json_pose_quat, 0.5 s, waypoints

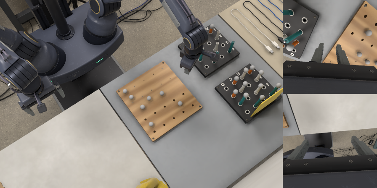R 385 -225 1060, 0 0 -100, 0 -100 0, 110. L 506 328 905, 0 0 -100, 43 -90 0, 32. Base. Camera 939 -141 2063, -36 19 -92, 56 83 -5
{"right": {"position": [0.385, -0.225, 1.060], "rotation": [0.000, 1.000, 0.000, -0.001], "gripper": 0.110}, "left": {"position": [0.506, 0.328, 0.905], "rotation": [0.000, 0.975, 0.220, -0.002], "gripper": 0.032}, "base": [0.000, 0.000, 0.000]}

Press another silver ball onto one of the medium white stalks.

{"right": {"rotation": [0.002, 1.000, 0.000, -0.002]}, "left": {"position": [0.579, 0.238, 0.872], "rotation": [0.001, 0.976, 0.219, -0.002]}}
